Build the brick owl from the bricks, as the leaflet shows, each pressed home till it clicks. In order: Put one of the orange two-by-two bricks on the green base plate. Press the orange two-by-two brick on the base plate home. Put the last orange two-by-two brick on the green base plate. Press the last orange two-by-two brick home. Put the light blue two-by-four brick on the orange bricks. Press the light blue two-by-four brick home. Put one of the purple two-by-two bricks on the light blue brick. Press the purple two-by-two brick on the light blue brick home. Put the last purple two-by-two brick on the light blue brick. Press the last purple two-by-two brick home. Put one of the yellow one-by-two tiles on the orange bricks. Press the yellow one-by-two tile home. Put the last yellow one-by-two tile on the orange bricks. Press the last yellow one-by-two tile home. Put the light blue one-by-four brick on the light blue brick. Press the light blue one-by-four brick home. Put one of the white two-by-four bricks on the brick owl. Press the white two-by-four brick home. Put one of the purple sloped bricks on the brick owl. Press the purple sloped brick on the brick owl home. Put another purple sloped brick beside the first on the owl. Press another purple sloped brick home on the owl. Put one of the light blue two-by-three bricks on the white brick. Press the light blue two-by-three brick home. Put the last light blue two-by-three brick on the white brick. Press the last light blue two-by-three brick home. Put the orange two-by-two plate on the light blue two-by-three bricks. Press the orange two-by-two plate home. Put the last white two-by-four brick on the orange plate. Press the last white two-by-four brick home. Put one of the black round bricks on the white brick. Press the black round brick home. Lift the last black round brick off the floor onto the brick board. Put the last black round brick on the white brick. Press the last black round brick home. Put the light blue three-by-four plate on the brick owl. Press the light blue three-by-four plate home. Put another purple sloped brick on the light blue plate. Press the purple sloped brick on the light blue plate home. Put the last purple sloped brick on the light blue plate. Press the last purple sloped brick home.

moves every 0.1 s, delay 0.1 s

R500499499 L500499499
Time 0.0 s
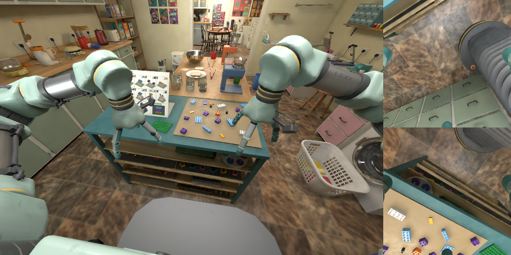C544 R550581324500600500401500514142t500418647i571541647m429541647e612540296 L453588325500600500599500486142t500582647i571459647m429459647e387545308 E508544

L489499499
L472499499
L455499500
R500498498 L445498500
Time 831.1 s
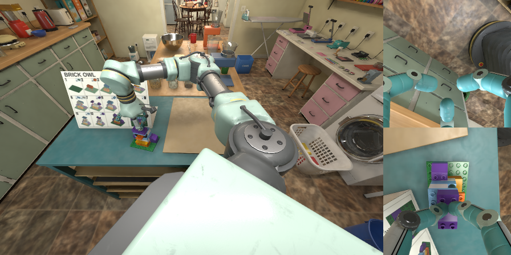C551 R444607340500600500430500428068t500494648i508506648m405555629e511553362 L370584191500600500542500591027t500522633i518489633m482490633e395539127 E446550

R494476501
R496481501
Ri499499500
hold
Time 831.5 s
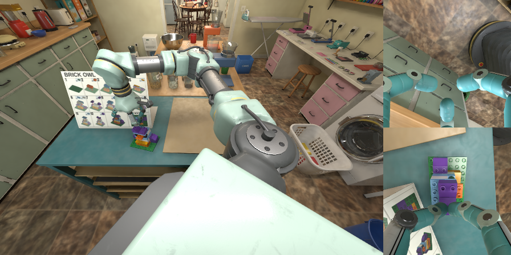C551 R442601341500600500430500428069t500492647i508505647m405555629e509549361 L370584191501600500542500591027t500522633i518489633m482490633e395539127 E446550

hold
hold
R506495499t500489500i512507500m525486517
R512490498t500472500i521512499m555468519
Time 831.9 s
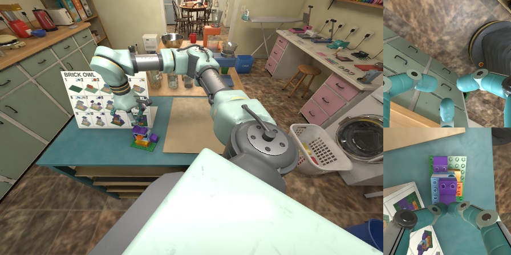C551 R442600341500600500430500428068t500489647i510506647m409552633e509549361 L370584191501600500542500591027t500522633i518489633m482490633e395539127 E446550

R520483497t500469500i531518500m548473515
R527479496t500470500i531518500m523487502
R536476495500498500500t500469499i529517499m496502498
R543476495500496500500t500470499i526515499m484509499
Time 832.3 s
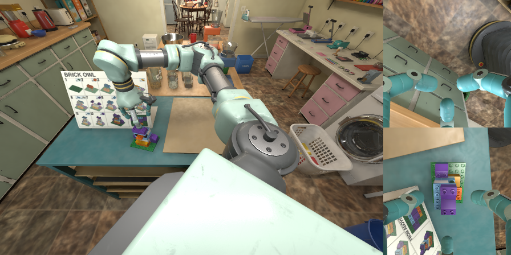C551 R449595340500600500430500428090t500449648i545526647m451528647e515546362 L370584191501600500542500591027t500522633i518489633m482490633e395539127 E446550

R550478495500492500500t500470499i525514499m479512500
R554482495500490500500t500482500m484509500
R556484495500488500500t500492500i509505499m491505499
R556486496500487500500t500495499i503502500
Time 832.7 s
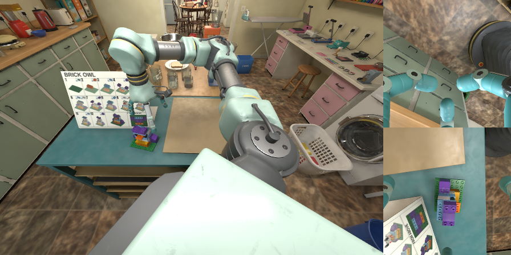C551 R465589338499600500437500422142t500420647i570540646m430540647e529543363 L370584191501600500542500591027t500522633i518489633m482490633e395539127 E446550

R556486496500487499500t500497499
R556486496500487499500t500499500
R556487495499487499500
R556487495499487500500
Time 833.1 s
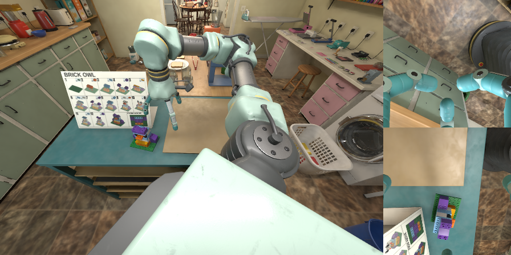C551 R482585337500600501449500414142t500418647i571541646m429541646e546542362 L370584191501600500542500591027t500522633i518489633m482490633e395539127 E446550

R557487495500487500500
R557486495500487500500
R556486495500487499500
R553487495500487499500
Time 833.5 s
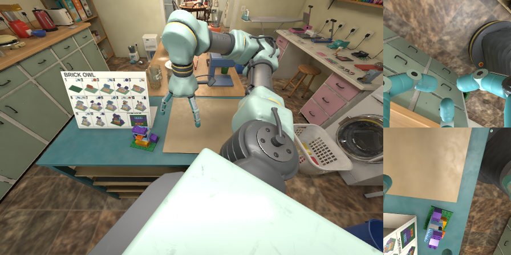C551 R499580335499600500462500408142t500418647i571541647m429541646e563542357 L370584191501600500542500591027t500522633i518489633m482490633e395539127 E446550

R547489495500489499500
R540490496500491499500
R533492497500493499500
R526493498500494500500
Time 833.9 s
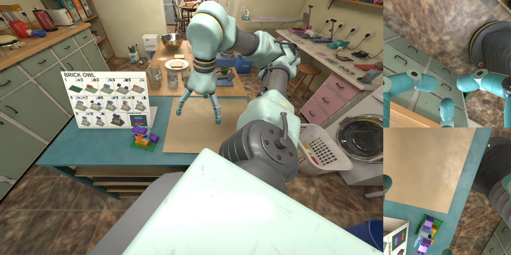C551 R513577334500600500472500404142t500418647i571541647m429541646e575545351 L369584192501600500542500591027t500522633i518489633m482490633e395539128 E446550

R517495498
hold
hold
hold
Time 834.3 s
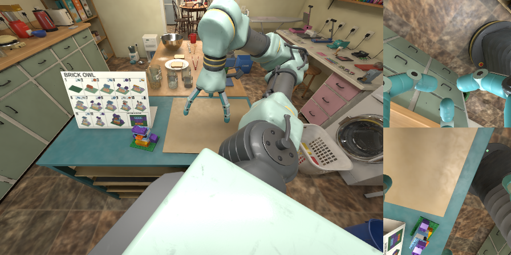C551 R517576334499600500476500403142t500418647i571541647m429541646e579546349 L369584192501600500542500591027t500522633i518489633m482490633e394539128 E446550

hold
Lm499500500
Lt500507506i506497506m493496506
Lt500524514i522487515m477487515
Lt500541515i537479515m463478515
Lt500546508i543475507m458475507
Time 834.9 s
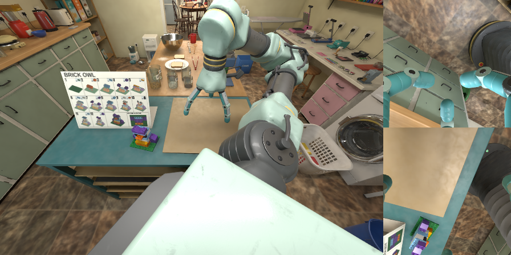C551 R517576334500600500476500403142t500418647i571541647m429541646e579546349 L369584192501600500542500591060t500538644i532481645m467481644e395539128 E446550

Lt500531500i528484500m472484500
Lt500519497i517490497m484491497
Li507496498
hold
